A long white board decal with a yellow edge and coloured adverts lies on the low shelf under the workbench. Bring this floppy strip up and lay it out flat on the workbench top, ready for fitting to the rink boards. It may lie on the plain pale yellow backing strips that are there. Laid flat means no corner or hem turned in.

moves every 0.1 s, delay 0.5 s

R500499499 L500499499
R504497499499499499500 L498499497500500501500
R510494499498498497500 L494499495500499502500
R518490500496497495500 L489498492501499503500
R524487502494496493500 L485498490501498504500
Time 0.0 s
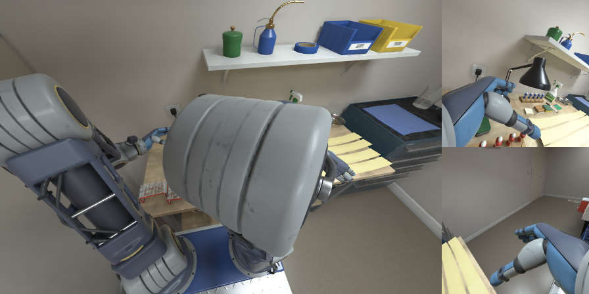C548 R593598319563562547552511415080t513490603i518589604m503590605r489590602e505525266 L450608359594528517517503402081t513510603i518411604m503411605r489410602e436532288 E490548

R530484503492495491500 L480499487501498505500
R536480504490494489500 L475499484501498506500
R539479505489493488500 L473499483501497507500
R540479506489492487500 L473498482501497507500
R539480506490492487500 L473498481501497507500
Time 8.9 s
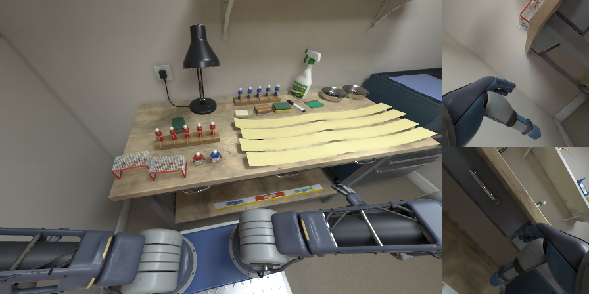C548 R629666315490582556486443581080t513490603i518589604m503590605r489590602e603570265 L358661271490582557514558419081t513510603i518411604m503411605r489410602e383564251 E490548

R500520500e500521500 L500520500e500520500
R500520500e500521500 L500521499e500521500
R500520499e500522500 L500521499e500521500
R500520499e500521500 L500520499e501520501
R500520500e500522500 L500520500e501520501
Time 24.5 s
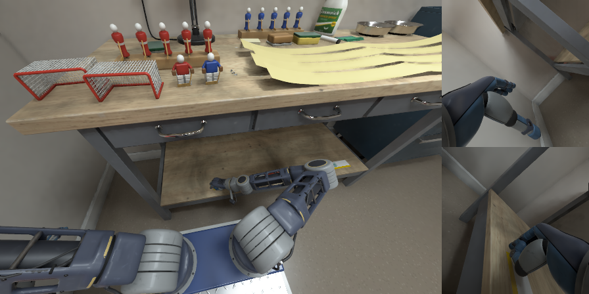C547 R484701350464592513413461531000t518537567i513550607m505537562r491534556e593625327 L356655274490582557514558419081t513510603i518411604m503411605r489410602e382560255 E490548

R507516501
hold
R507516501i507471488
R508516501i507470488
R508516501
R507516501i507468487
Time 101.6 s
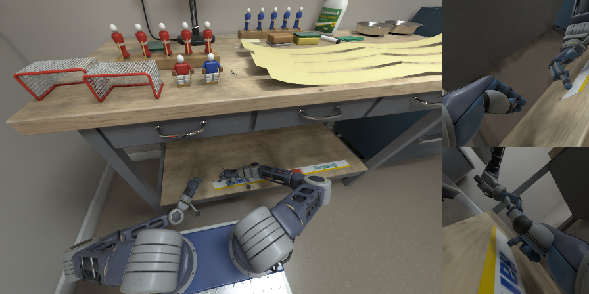C548 R497700360436577494423436496000t553547543i519552608m505537562r491534556e594640316 L467685351533555577478584450000t513450598i518463603m504467600r490458602e378656263 E490548

R497512484
R498512484
R498513484
R498513485
R498512485
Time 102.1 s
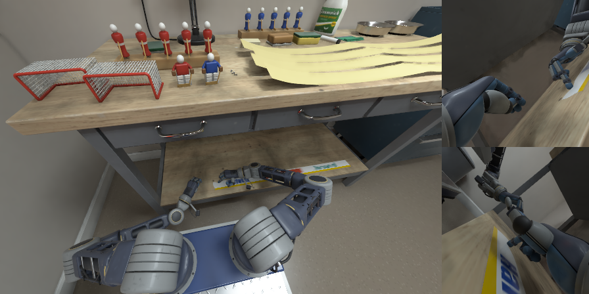C547 R496702362437577495423436496000t553547543i518551608m505537562r491534556e594641318 L466688353532555577478584450000t513450598i518463603m504467600r490458602e378658265 E490548

hold
hold
R498512485
hold
hold
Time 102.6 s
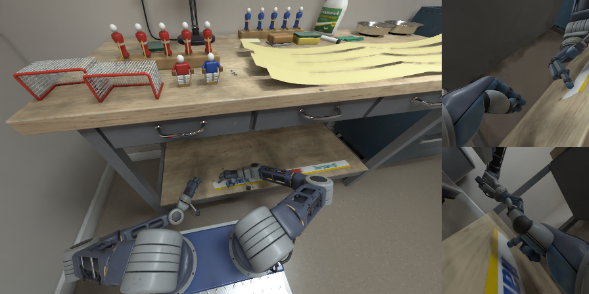C548 R497699359437577495423437496000t553547543i518550608m505537562r491534556e595639316 L467685351533555577478584450000t513450598i518463603m504467600r490458602e378656263 E490548

hold
hold
R498512485
R498512485
R499512484
hold
R500499500500500500500
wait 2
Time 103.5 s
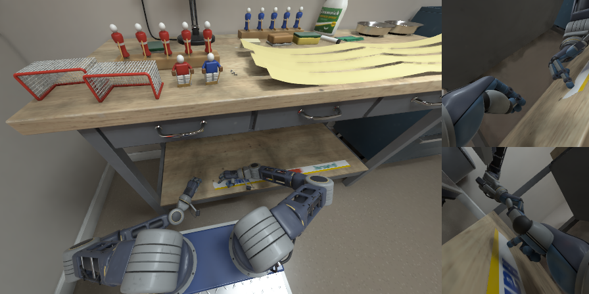C548 R497699358437577495423437496000t553547543i518550608m505537562r491534556e595639315 L467685351533555577478584450000t513450598i518463603m504467600r490458602e378656263 E490548

hold
R502503498
hold
hold
R502502498
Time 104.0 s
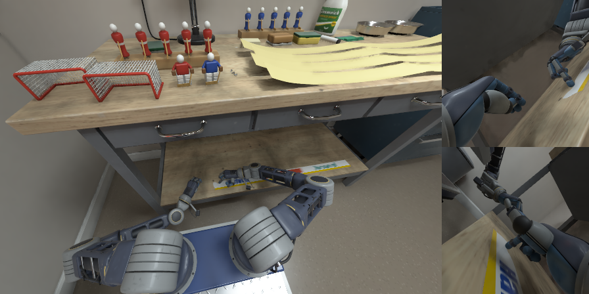C547 R496700361436577495423436496000t553547543i520544606m505537562r491534556e595641318 L466687353533555577478584450000t513450598i518463603m504467600r490458602e378658265 E490548

hold
R502502497
hold
hold
R503501497
hold
hold
R502500497
hold
R503500497
hold
R503500497
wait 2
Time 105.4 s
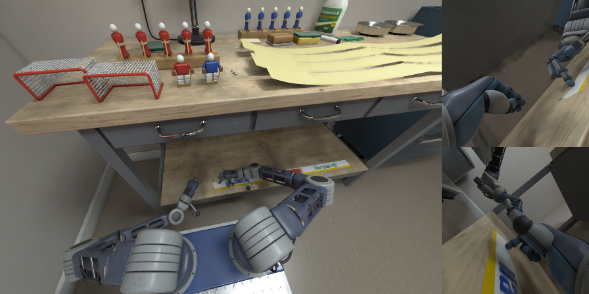C547 R496700360437577495423436496000t553547543i520543606m505537562r491534556e595641318 L466688353532555577478584450000t513450598i518463603m504467600r490458602e378658265 E490548

hold
R502501499
hold
R502501499
hold
R502500499
R502500498
hold
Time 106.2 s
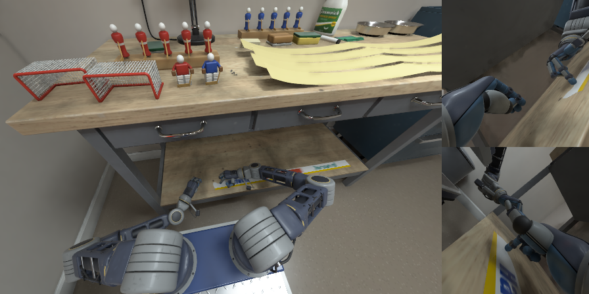C547 R496700360437577495423436495000t553547543i519539604m505537562r491534556e595640317 L466688353532555577478584450000t513450598i518463603m504467600r490458602e378658265 E490548

R501500499
R501500499
R501499499
hold
R501499499
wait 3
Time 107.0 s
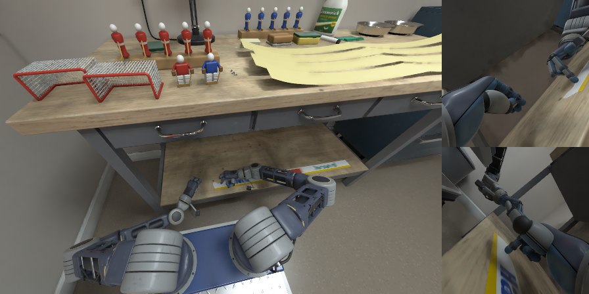C547 R496700359437577495423437495000t553547543i518534602m505537562r491534556e596639317 L466688353532555577478584450000t513450598i518463603m504467600r490458602e378658265 E490548

R500494501
R500488504
R499483507
R498482510
R501504497
hold
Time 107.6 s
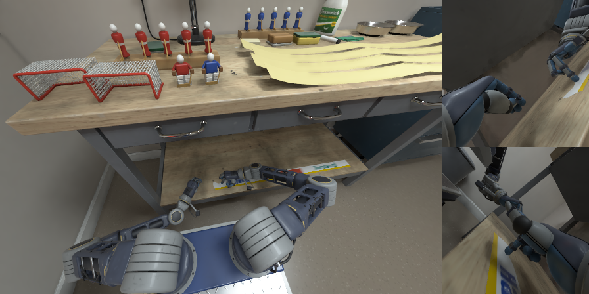C547 R496699359437577495423437496000t553547543i517531601m505537562r491534556e596639317 L466688353532555577478584450000t513450598i518463603m504467600r490458602e378658265 E490548

R500505496
hold
hold
Ri500505502
Ri501506502
